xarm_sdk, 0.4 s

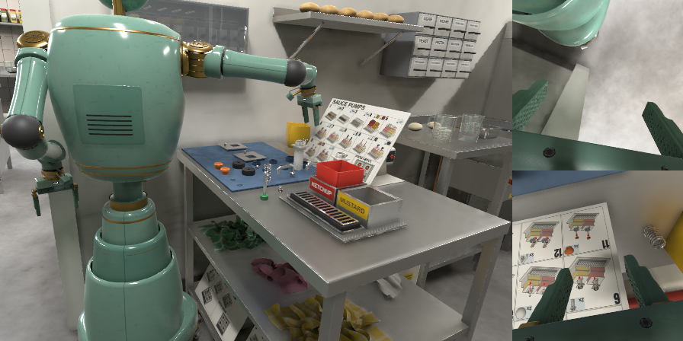R 294 -726 1009, 9 -24 -97, 93 38 0, 60. L 70 262 711, 1 2 -100, -53 85 1, 110. Base. Camera -1157 -256 1271, 94 -15 -32, -14 -99 5
right.set_servo_cartesian([294.1, -726.3, 1008.9, -179.8, 15.0, 112.1])
right.set_gripper_position(464)
left.set_servo_cartesian([69.8, 262.4, 710.6, 179.5, 1.0, -148.2])
left.set_gripper_position(850)
base.move(0.0, 0.0, 0.0)

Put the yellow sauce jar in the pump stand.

right.set_servo_cartesian([396.7, -728.6, 1003.5, -179.9, 25.2, 98.3])
left.set_servo_cartesian([70.0, 262.6, 710.6, 179.5, 1.0, -148.2])
base.move(0.1, -0.1, 0.0)
